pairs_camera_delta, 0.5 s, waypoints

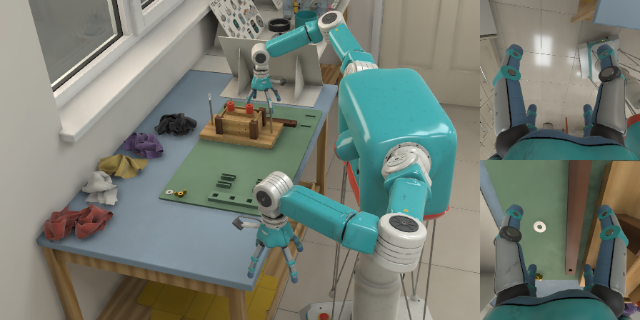R 91 -226 2342, 6 82 57, -90 29 -32, 126, tips 0 -73 123, 72 0 123, 0 72 123, -72 0 123. L 87 243 1413, 6 82 57, -54 -45 71, 126, tips 0 73 123, 73 0 123, 0 -73 123, -73 0 123. Base. Camera 1224, -6 -82 -57

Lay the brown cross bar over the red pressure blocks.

R: position x=+4 y=+40 z=+29 rotation rx=+0.0 ry=+0.1 rz=+0.0 thumb thumb_x=+0 thumb_y=+0 thumb_z=+0 index index_x=+0 index_y=+0 index_z=+1 middle middle_x=+0 middle_y=+0 middle_z=+1 ring ring_x=+0 ring_y=+0 ring_z=+1 | L: position x=+0 y=+0 z=+0 | base forward=+0 left=+0 turn_left=+0.0
